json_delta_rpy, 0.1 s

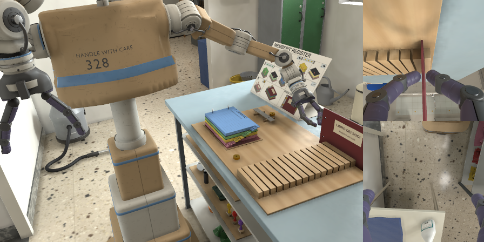R 470 -216 394, 0 0 -100, 0 100 0, 126, tips 0 -74 146, 0 74 147. L 268 697 84, 77 -2 -64, 2 100 0, 6, tips 0 11 146, 0 -11 146. Base. Camera 1078 -103 679, -85 26 -46, 34 93 -10

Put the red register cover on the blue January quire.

{"right": {"position": {"x": -0.4, "y": 0.0, "z": 0.2}}, "left": {"position": {"x": 6.6, "y": -0.6, "z": 2.8}}}
